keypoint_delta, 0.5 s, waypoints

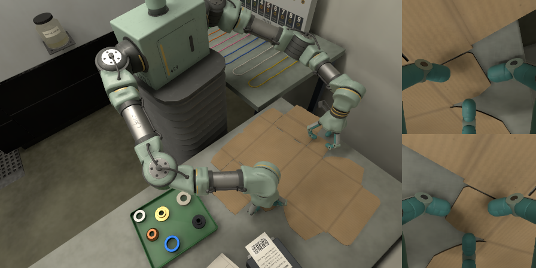R 125 854 311, 10 99 10, 73 -14 66, 48, tips 0 -32 133, 28 16 133, -28 16 132. L 395 853 552, -11 99 -9, 74 14 66, 48, tips 0 32 133, 28 -16 133, -28 -16 133. Base. Camera 869, -9 80 59, 99 12 0

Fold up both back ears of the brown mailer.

R506512506497500496503499502t500500500i500500500m500500500 L493512494502500500502500500t500500501i499500499m501500499 B500500500
